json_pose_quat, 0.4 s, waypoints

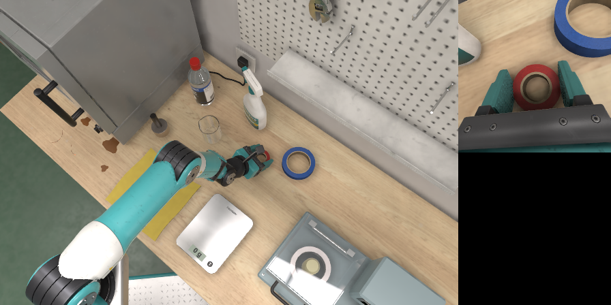R 629 -543 906, 42 -70 -58, -85 -52 0, 59. Camera 184 -498 2162, 35 5 -93, -9 -99 -9
{"arm": {"position": [0.629, -0.543, 0.906], "rotation": [0.226, 0.775, -0.434, 0.400], "gripper": 0.059}}

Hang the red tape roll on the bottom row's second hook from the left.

{"arm": {"position": [0.629, -0.543, 0.911], "rotation": [0.225, 0.773, -0.437, 0.401], "gripper": 0.049}}
